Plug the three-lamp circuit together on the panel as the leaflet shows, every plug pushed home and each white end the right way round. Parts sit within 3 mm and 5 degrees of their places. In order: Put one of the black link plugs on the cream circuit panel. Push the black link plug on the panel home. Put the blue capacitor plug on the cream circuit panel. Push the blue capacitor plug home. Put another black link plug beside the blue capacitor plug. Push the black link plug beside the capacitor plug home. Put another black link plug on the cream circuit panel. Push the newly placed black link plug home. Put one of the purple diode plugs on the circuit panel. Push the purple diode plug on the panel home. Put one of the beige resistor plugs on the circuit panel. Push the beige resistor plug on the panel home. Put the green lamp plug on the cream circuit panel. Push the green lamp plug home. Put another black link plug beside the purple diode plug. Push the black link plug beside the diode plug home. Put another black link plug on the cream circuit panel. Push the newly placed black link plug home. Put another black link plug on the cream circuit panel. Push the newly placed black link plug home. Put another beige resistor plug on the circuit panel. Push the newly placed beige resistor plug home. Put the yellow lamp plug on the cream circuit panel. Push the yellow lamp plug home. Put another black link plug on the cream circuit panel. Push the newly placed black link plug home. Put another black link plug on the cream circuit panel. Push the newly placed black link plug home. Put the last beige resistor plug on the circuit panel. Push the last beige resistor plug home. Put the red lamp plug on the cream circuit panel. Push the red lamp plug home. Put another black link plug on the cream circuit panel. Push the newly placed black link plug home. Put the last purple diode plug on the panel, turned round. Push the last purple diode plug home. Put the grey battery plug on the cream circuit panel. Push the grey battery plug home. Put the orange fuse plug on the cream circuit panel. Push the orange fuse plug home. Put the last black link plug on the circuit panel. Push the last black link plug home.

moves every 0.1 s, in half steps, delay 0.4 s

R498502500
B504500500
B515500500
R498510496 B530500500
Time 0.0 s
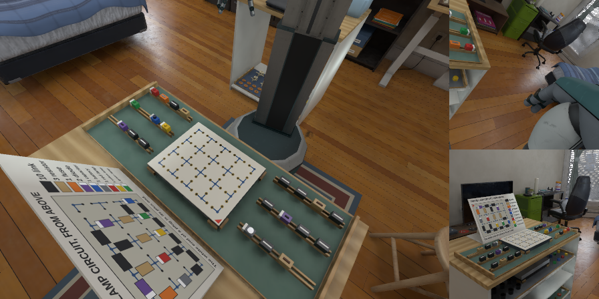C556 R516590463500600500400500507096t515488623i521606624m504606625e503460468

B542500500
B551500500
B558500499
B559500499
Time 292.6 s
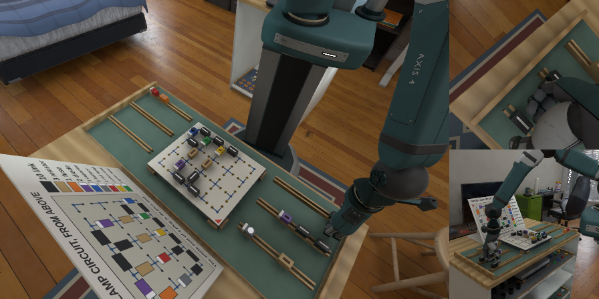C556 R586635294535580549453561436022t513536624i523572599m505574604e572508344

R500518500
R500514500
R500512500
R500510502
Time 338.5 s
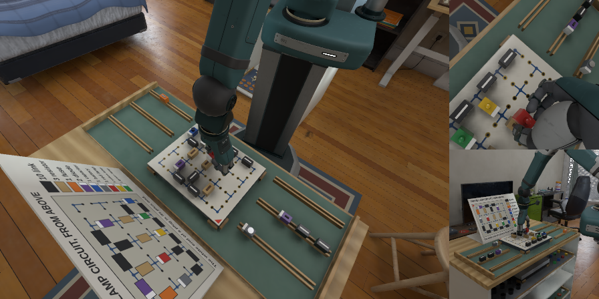C556 R498624329455580540560560447011t518550620i523575599m505576604e529493363

R507516489500494500500
R505524495
R504530498
R500534498
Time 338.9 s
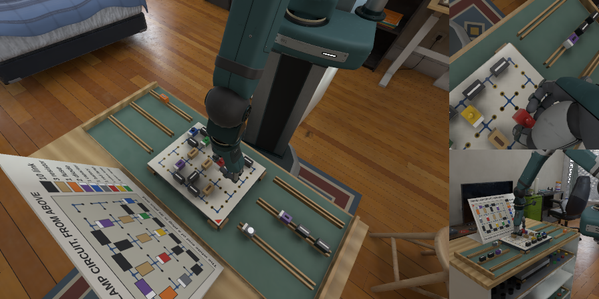C556 R502624323451580535565560454011t518550620i523575599m505576604e532495361

R500532500
R500528502
R500520502
R500514500
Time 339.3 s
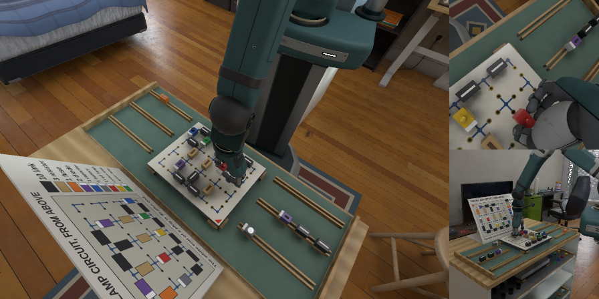C556 R503628322450580534566561455011t518550620i523575599m505576604e531498358

hold
R500510500
hold
hold
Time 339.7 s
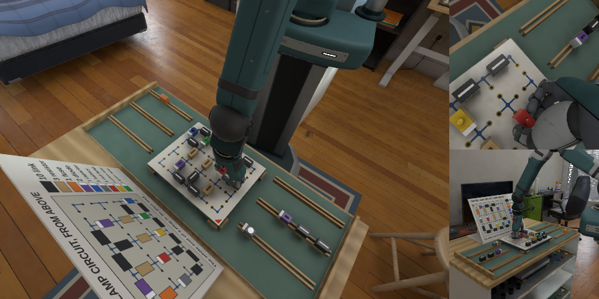C556 R503631322450580534566561455011t518550620i523575599m505576604e531500357

hold
R502508500500498500500
R502510500
R502512500
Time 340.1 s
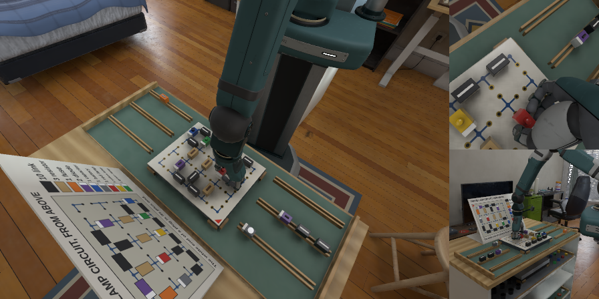C556 R503632322450580534566560455011t518550620i523575599m505576604e531500357

R500514500
R500514500
R500514500
R502514500
R500514502
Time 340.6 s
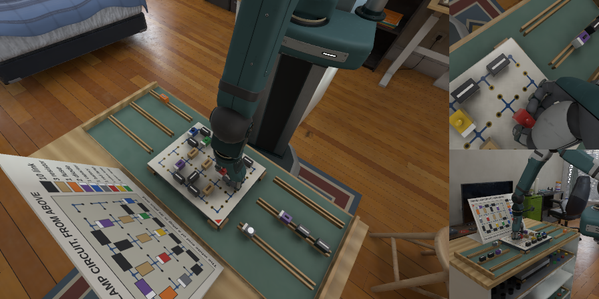C556 R503632322450580534566560456011t518550620i523575599m505576604e531500356

R500514502
hold
R500512500
hold
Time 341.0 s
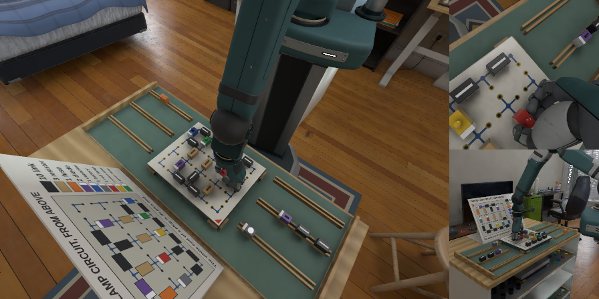C556 R503634322450580534566560456011t518550620i523575599m505576604e530501356

hold
hold
Rt498490504i500499500m500499500
Ri500499500m500499500
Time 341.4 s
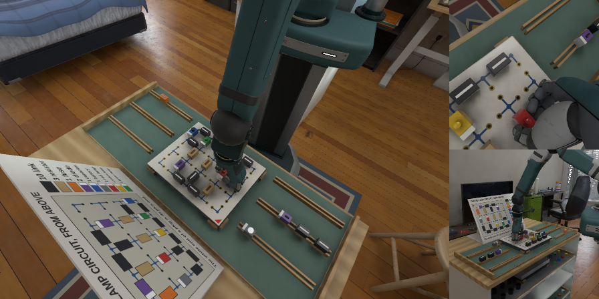C556 R504634322450580534566560456011t518550620i523575599m505576603e530502356

Rt499490504i500501500m500501500
Rt498490503i500501500m500501500
Rt499494502
Rt499499500
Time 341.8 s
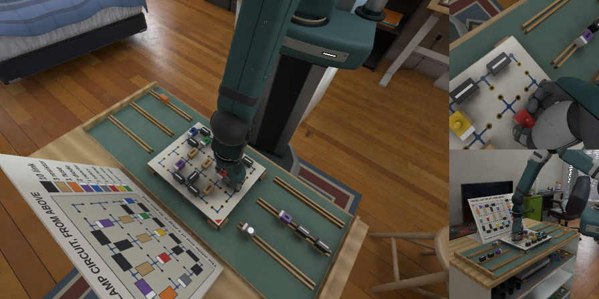C556 R504634322450580534566560456016t516544622i523574599m505575603e530502356

Rt500503499
Rt500504499
hold
Rt500502500
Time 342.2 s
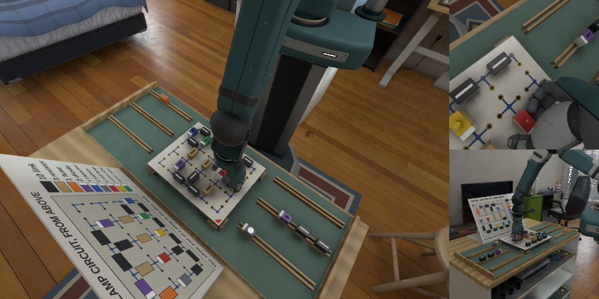C556 R503634322450580534566560456022t515539624i523575599m505576603e530502356

hold
Rt500501500
Rt500500501
Rt500499500
R500504500
R500498500
R500494500
R500490502
R500488500t500501500
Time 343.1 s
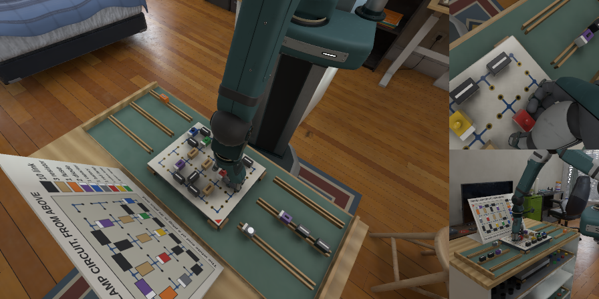C556 R503634322450580534566560456021t515539624i523575599m505576603e530501356

R506492497
R511498495
R517500490
R521504487
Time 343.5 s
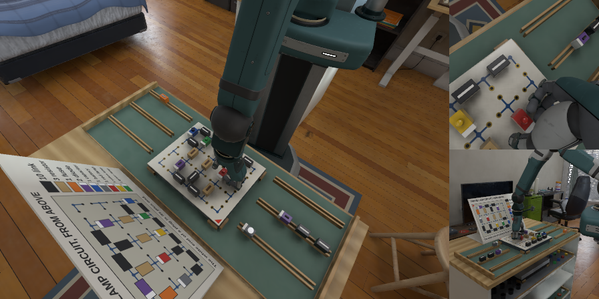C556 R503630322450580534566560456021t515539624i523575599m505576603e531499357

R519506488
R515508492
R507508495
R502510498
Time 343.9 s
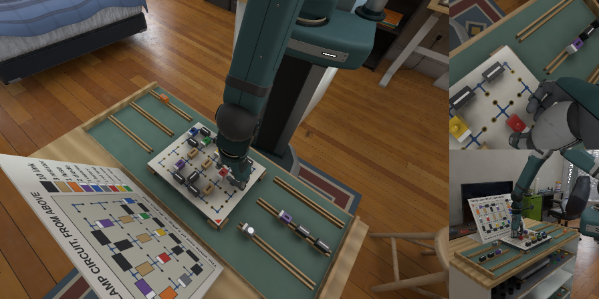C556 R507629320450580534566560456021t515540624i523575599m505576603e534498357

R500514500
R500516500
R500516500
R500516500
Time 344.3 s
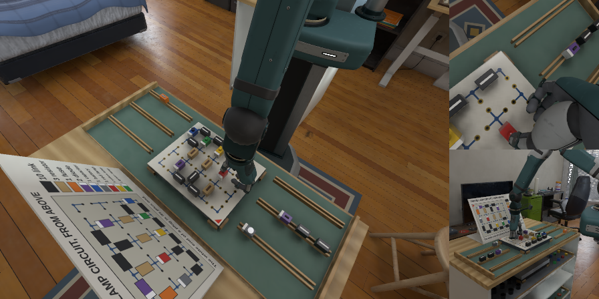C556 R509629319450580534566561456021t515540624i523575599m505576603e535498356

R498516500
R498518500t500502499
R500518500
R500518500
